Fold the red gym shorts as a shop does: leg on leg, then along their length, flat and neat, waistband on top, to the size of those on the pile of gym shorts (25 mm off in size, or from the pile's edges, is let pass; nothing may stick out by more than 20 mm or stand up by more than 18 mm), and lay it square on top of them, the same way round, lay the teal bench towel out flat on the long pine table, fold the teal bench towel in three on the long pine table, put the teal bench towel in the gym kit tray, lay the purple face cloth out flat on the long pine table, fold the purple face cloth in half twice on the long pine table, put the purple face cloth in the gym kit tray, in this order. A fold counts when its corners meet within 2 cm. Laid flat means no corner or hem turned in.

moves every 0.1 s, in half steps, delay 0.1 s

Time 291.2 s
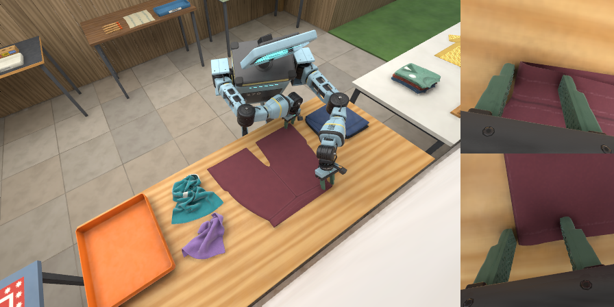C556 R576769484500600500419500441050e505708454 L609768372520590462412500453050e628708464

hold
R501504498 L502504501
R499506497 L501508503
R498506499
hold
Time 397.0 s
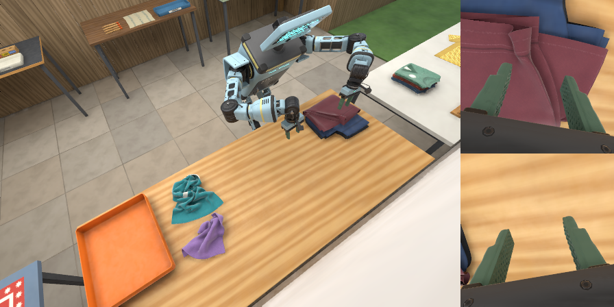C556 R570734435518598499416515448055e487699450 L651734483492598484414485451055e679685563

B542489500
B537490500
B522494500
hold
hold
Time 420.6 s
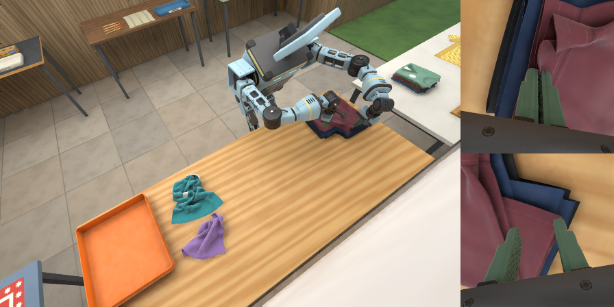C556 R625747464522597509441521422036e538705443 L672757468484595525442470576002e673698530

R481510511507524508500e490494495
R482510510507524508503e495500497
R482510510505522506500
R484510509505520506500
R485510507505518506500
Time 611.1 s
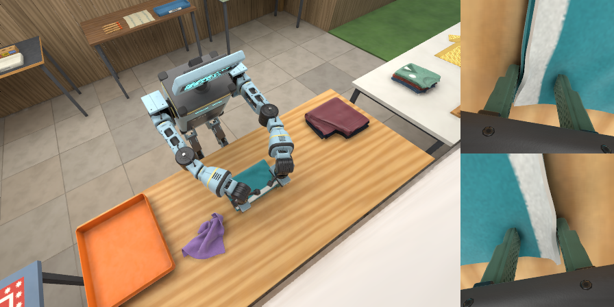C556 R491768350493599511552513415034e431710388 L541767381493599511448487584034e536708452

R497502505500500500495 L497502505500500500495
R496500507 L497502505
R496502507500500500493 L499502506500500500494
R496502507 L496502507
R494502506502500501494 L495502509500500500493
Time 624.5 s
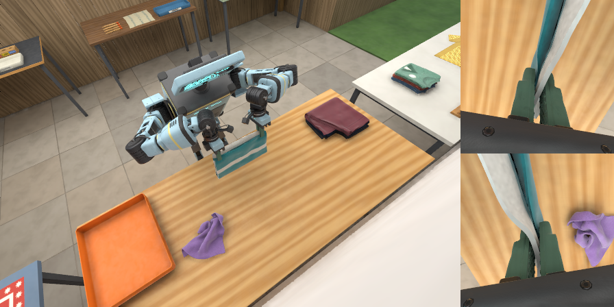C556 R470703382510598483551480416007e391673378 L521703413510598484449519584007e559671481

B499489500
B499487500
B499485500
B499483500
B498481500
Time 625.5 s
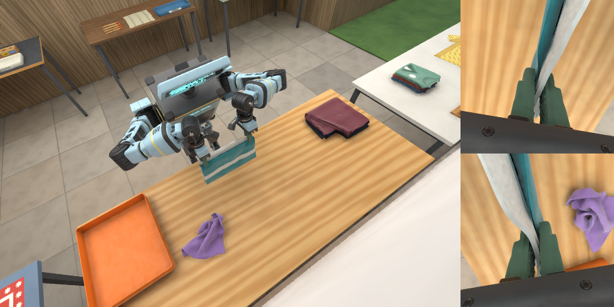C556 R453703374510598483551480416007e374673370 L504703405510598484449519584007e541671473

B497471500
B497470500
B497469500
B497467500
B497466500
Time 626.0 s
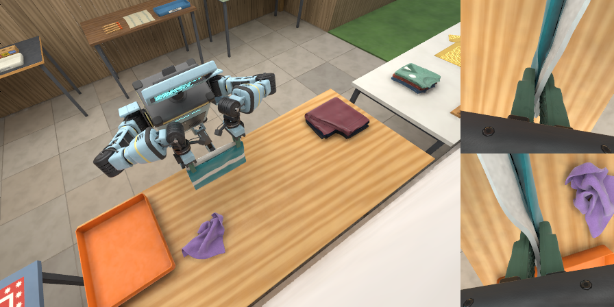C556 R439703367510598483551480416007e359673362 L489703398510598484449519584007e526671466

B497465500
B497464500
B497463501
B497462501
B497461500
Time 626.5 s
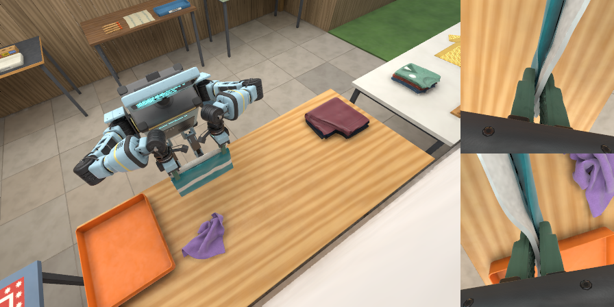C556 R422703358510598483551480417007e342673353 L472703389510598484448519583007e509671457

B496460500
B496460500
B496460500
B497460500
B497459501
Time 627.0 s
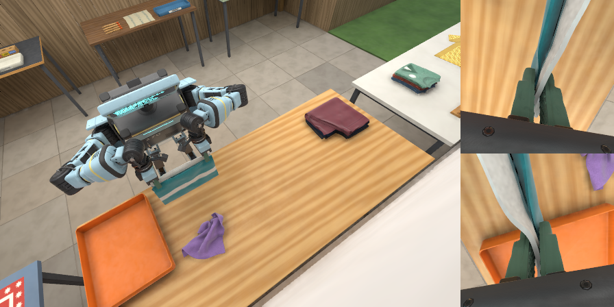C556 R402703349510598483551480417007e322673344 L453703380510598484448519583007e489671447

B497459501
B496459500
B496459500
B496459500
B496459500
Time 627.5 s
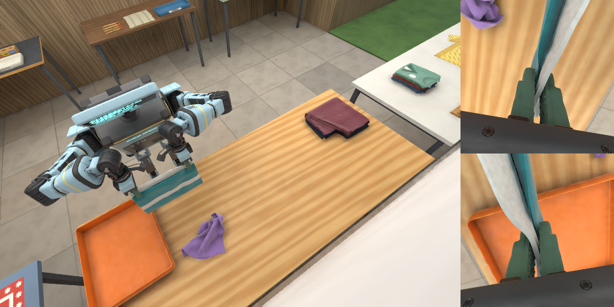C556 R382703339510598483552480417007e302673334 L433703370510598484448519583007e469671437

B497460500
B497460500
B497461500
B496462501
B496462501
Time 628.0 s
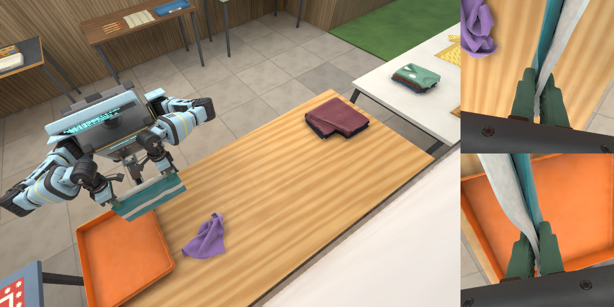C556 R363704329510598483552480417007e283673324 L414703360510598484448519583007e450671428

B497463500
B497464500
B497465500
B497466500
B497468500
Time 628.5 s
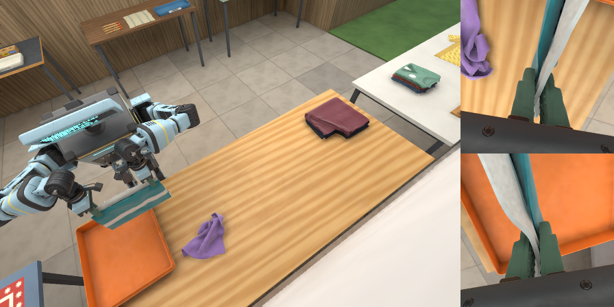C556 R346704320510598483552480417007e266673315 L396703351510598484448519583007e433671419

B497469500
B498470500
B498472501
B498474501
B498475500
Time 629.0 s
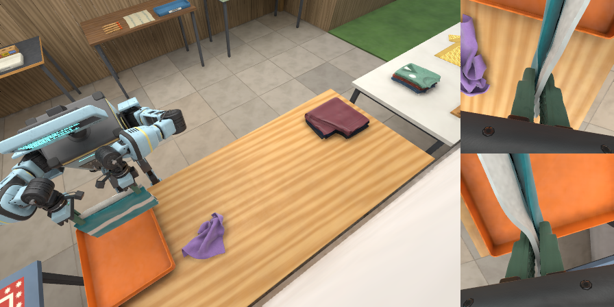C556 R331704313510598483552480417007e252673308 L382703344511598484448519583007e419671412

B498476500
B498478500
B498480500
B498482500
B498484500
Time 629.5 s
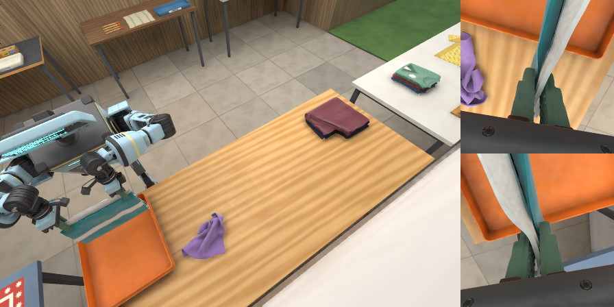C556 R321704307510598483552480417007e242673303 L371703338511598484448519583007e408671407

B499486500
B499487500
B499489500
B499492500
B500494500
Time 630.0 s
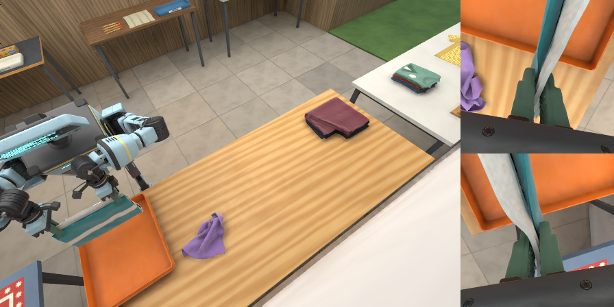C556 R314704304510598483552480417007e236673300 L365703335511598484448519583007e403671404

B500496500
B500497500
hold
hold
hold
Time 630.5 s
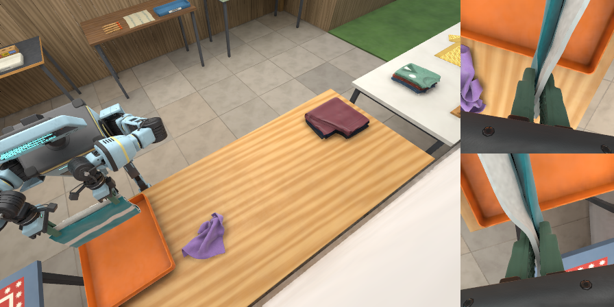C556 R313703303510598483552480417007e235673299 L363703334511598484448519583007e401671403

hold
hold
hold
hold
hold
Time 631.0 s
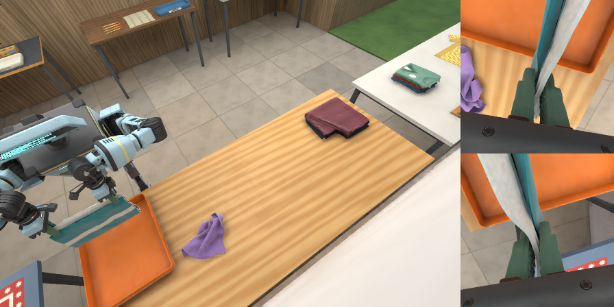C556 R313703303510598483552480417007e235673299 L363703335510598484448519583007e401671403

hold
hold
R493504512502500501500 L495506511502500501500
R487510525503500502500 L488514523503500502500
R481514531503500502500 L484518530503500502500
R476518530505500503500 L480520532503502502500
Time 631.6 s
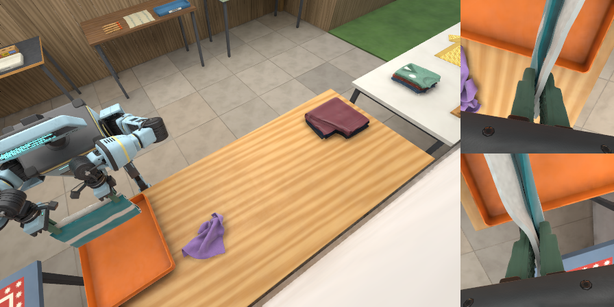C556 R311705308509598485552482416007e234674299 L361705339509598485448517584007e403672405

R476526530505500503500 L479526534505502503500
R478530531507502504500 L482530533507500504500
R480534532507502504500 L482534533507500504500
R479534534507500504500 L480538532507500504500
R477536533508500505500e489512495 L482540533507500504500e506512506
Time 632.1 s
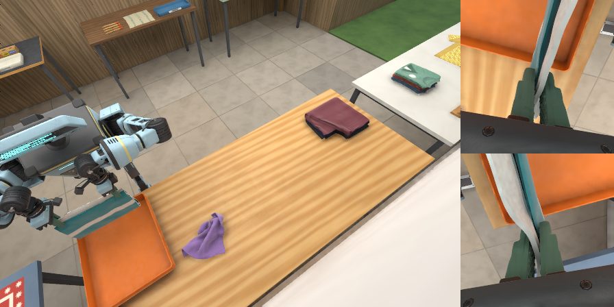C556 R305713316506599490552489415007e231678297 L356714347506599490448511585008e405676407

R477538528508500505500e488510497 L484538530508500505500
R484538518507500504500e493518496 L489536521507500504500
R491538511507500504500e499524494 L494538510508500503500
R496536502505500503500e502518497 L499536502506500501500
R499532497502500504500 L504530498503500502500
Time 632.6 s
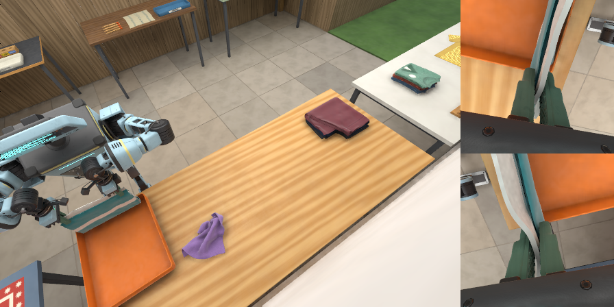C556 R301724321502600497552496415007e229682296 L353724352503600496448504585008e407680407

R500520496 L504518498
R501508498
hold
hold
hold
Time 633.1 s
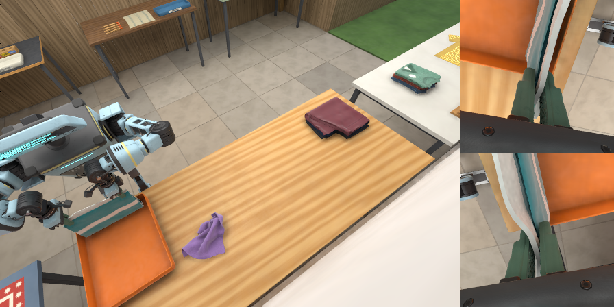C556 R301726321501600497552497415007e229684296 L353726352502600497448504585008e407682407

hold
hold
hold
hold
hold
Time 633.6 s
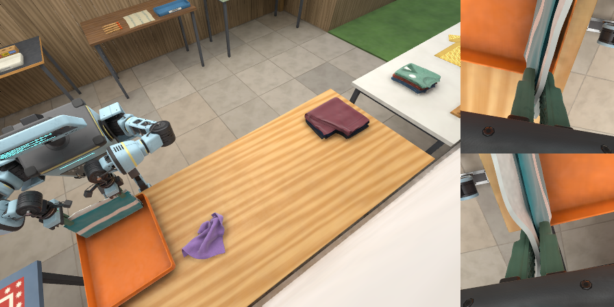C556 R302726321501600497552497415007e229684296 L353726352502600497448504585008e407682407

hold
R505508492502500501500 L506508494503500499500
R511516483 L511516486504500500500
R516520479503500502500 L514522481503500502500
R518522476503500502500 L515522476503500502500
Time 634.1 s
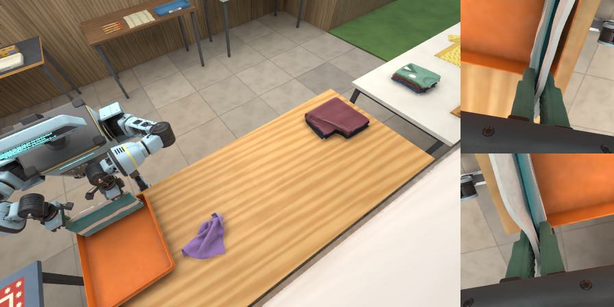C556 R303729318501600499552498415007e230686295 L355729349501600499448502585008e407684406

R518524476503500502500 L515522476503500502500
R517526473503500502500 L513526475503500502500
R518528471503500502500 L515526472503500502500
R515532472505500503500 L516526470505500503500
R515532472505500503500 L516526470505500503500
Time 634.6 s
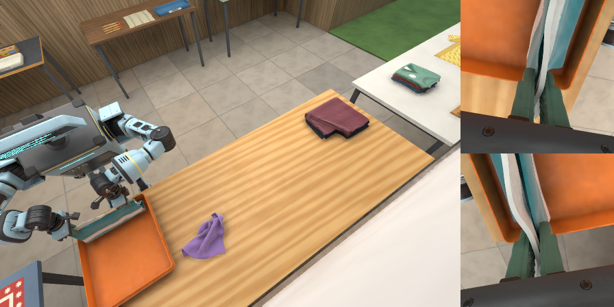C556 R308737311498600503552503415007e233691295 L359736342498600502448497585007e406688402

R517530473503500502500 L516528470505500503500
R518530471505500503500 L518532471503500502500
R518530471505500503500 L518536471503500502500e490510482
R518530471505500503500 L518536471505500503500e490514482
R517530473503500502500e520510503 L520532472505500503500e492514483
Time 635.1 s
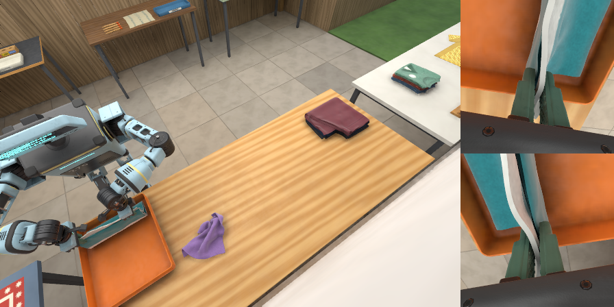C556 R313745303495600507552508415007e238696295 L363745334496600507448492585007e404693398

R517532473503500502500e520510503 L519532474505500503500e490518482
R516532475505500503500e520514503 L518532476503500502500
R516534475505500503500 L515532476505500503500
R516532475503500502500 L513530475505500503500
R514532478505500503500 L513530475
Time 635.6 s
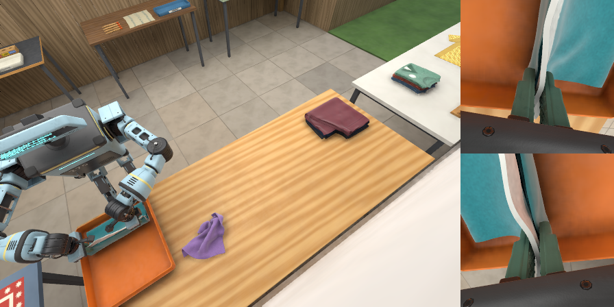C556 R317754296493599511552513416007e244700296 L368753327493599512448486585007e400698393

R514532478505500503500 L513530475503500502500
R513530480505500503500 L514532478505500503500
R512528481505500503500 L512532481505500503500
R511524483503500502500 L511526483505500503500
R507522485503500502500 L508520486
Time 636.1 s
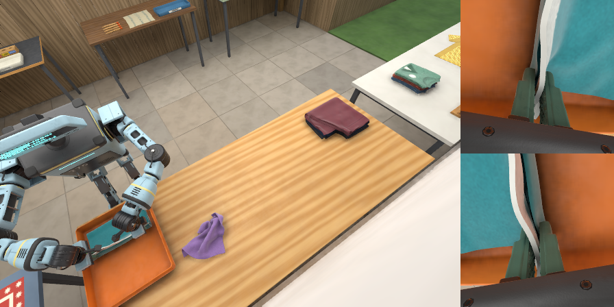C556 R320761291490598516551519416007e250704297 L371762322490598516449481584007e396703387

L504512493
R501504498 L501504498
L500500500
L500500500503500499500
hold
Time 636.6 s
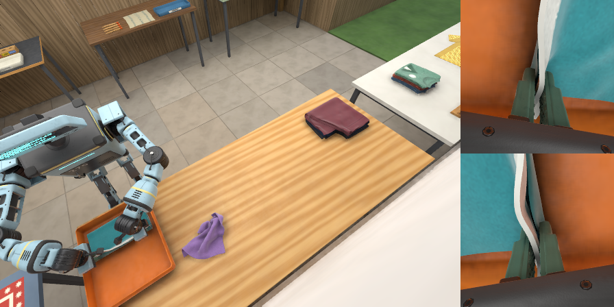C556 R321763290490598517551520417007e251705298 L372763321490598517449480584007e395704386

hold
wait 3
L502498501
hold
hold
hold
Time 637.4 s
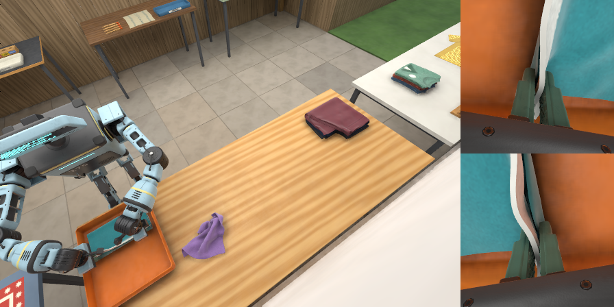C556 R321763290490598517551520417007e251705298 L372763321490598517449480584007e395704386

hold
R501502498500500500503 L501504498500500500503
R503506495500500500514 L502506497498500499514
R504504493498500499500 L503504495
R505502492497500498525 L504502493497500498511
R505500492495500497500 L505500492495500497500
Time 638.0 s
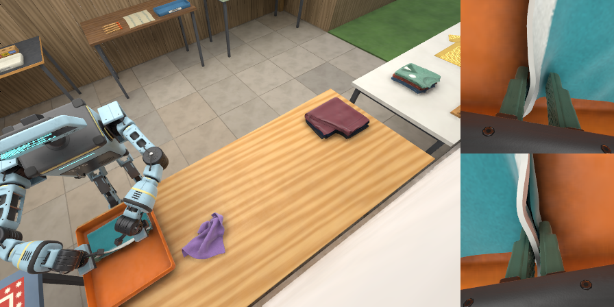C556 R322764289491598515552518416007e252705298 L373764320491598516449482584032e395704386

R505500492497500498536 L508500491495500497511
R506498490497500498500 L510500488497500498500
R507498488495500497523 L510500488497500498511
R508500486495500497500 L508500486495500497500
R507500485497500498500 L508500486
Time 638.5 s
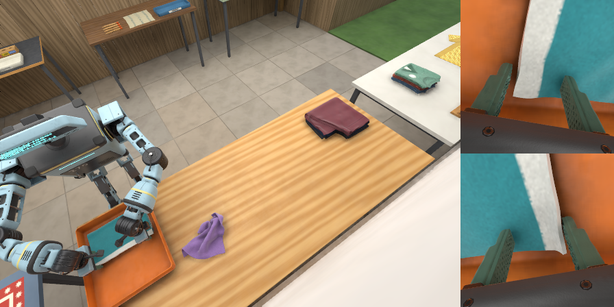C556 R323764285493599511552513416054e252705298 L375764317494599512448487584055e394704386

R505500492 L505500492498500499500
R502500497 L502502497
hold
hold
R500490496497500498500 L501490498497500498500
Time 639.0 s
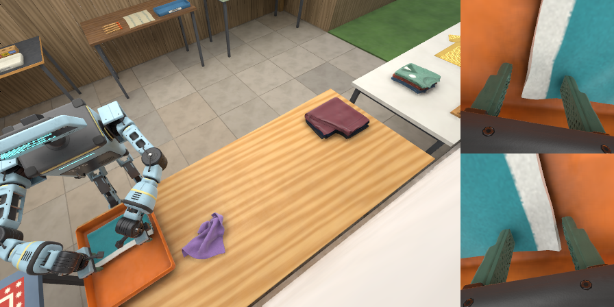C556 R324764284493599511552513415054e253705298 L376764315494599511448488585055e394704385

R501480494493500496500e490480496 L505478496493500496500e510480511
R503470495490500494500 L505468496489500495500
R503466495490500494500 L504466498490500494500
R501464494493500496500 L503466499493500496500
R500466496495500497500 L501466498495500497500
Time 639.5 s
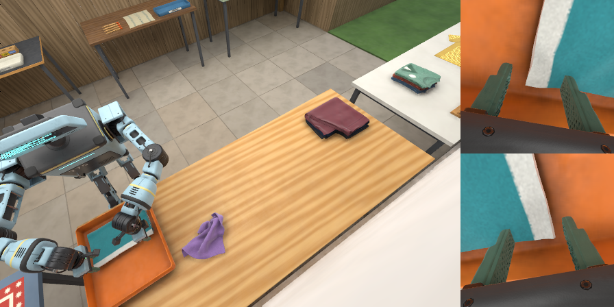C556 R325756283498600503552504415054e250700297 L377756315498600503448496585055e396699388

R499470497495500497500 L501470498495500497500
R497476501495500497500 L500474500495500497500
R497486501 L500484500
hold
hold
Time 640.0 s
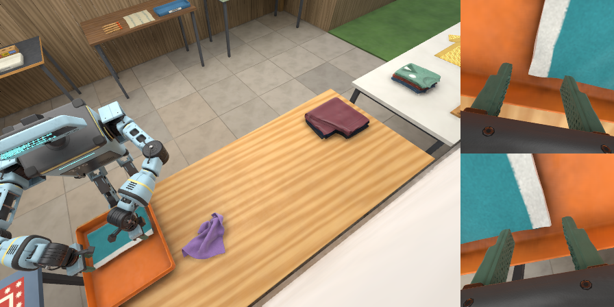C556 R324751282500600500552500415054e248697297 L377751315500600500448500585055e397696389

hold
hold
hold
R492502516500500500489 L489504517500500500488
R480504535500500500474 L480506535500500500473
R470504547 L476506546e525496532
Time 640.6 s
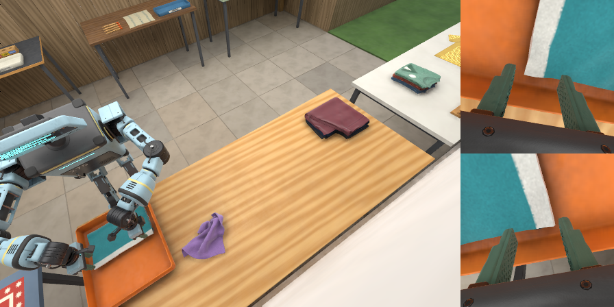C556 R322751286500600500552500415032e246698296 L375752318500600500448500585033e399697391

R467506553500500500483e464496494 L470506552500500500482e522492528
R466510559 L464506558
R465514560502500501493 L462506561502500501493
R462516564 L458512563
R463514562500500500493 L457516561500500500494
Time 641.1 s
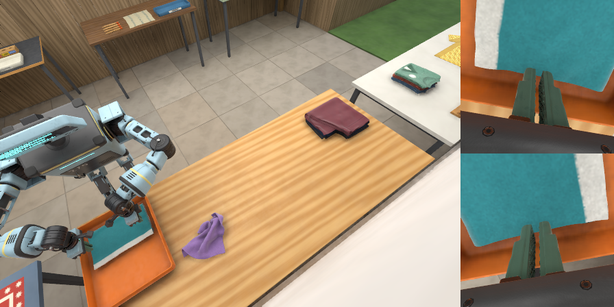C556 R313754302500600500552500415007e236699295 L365754334501600500448500585006e405696399

R470520552 L465522551
R478526538502500501500 L476526539
R485536524e493512500 L483536523502500501500e504512505
R490544512e491514499 L490540512
R494530506 L495526504
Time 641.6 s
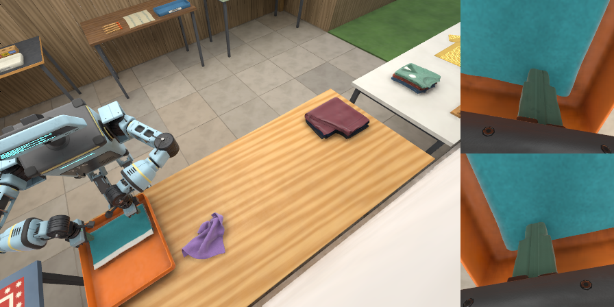C556 R307762311500600500552500415000e232702294 L359762343501600500448500585000e407700402

R498510503
R500500500
L500500500
hold
R500506500 L500506500
R498512499 L500512500
R499514497 L500516500
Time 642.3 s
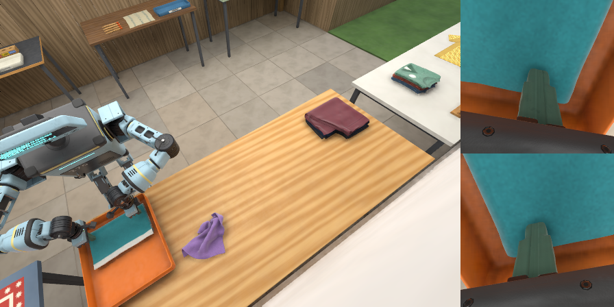C556 R307764311500600500552500415000e232704294 L359764343500600500448500585000e407701402

R499510497 L500514500
R500506500 L500508500
L500504500
hold
hold
R498504499
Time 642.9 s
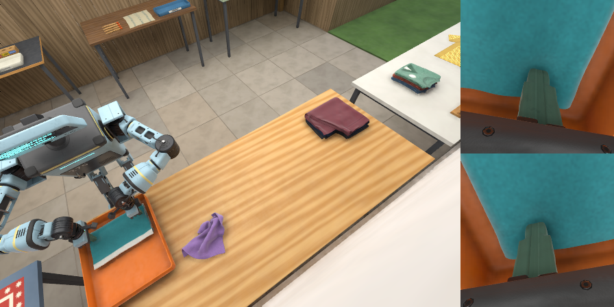C556 R307766311500600500552500415000e232704294 L359766343501600500448500585000e407702402

R497506501 L499504502
R496506502 L498504503
R495504504 L499504506
R496504507 L497504508
R495504508 L495504508
R494504510
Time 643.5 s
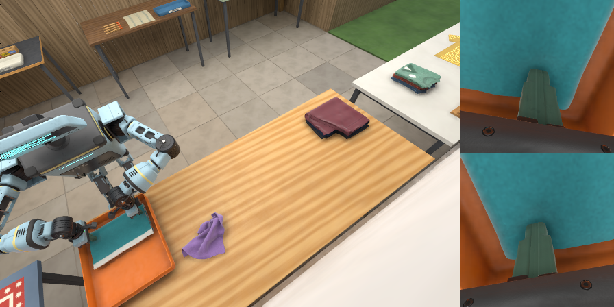C556 R307766312500600500552500415000e231704294 L358766344501600500448501585000e407702403

R491502511 L497504508
R493502512 L496504510
R495504511 L495504511
R496504510
R497504505
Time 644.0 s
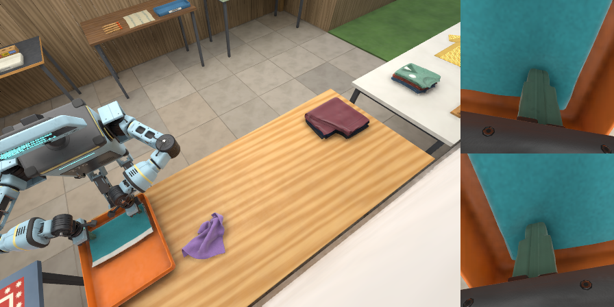C556 R305766314500600500552500415000e231704294 L357766345501600500448501585000e408702403

hold
hold
R501490503 L498490503
R502476501500500500514 L497476501502500501514
R502466497500500500507 L500466500500500500507
R504464490500500500511 L505464496500500500509
